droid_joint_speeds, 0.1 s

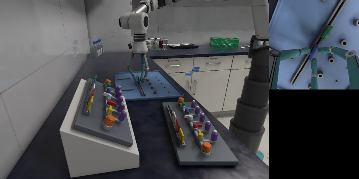R joints 76 86 -97 102 -96 69 53, 385 -463 37, 0 0 -100, -80 59 0, 23, tips 0 -18 199, 15 9 199, -16 9 199. Torso joints 440. Base. Camera 985 122 326, -64 -67 -38, -72 70 -2

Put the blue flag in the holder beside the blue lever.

[-0.01, 0.00, 0.00, 0.00, 0.00, -0.01, -0.01, 0.87, 0.000, 0.000, 0.000, 0.000, 0.000, 0.000, 0.000, 0.000, 0.000, 0.000, 0.000, 0.000, 0.00]
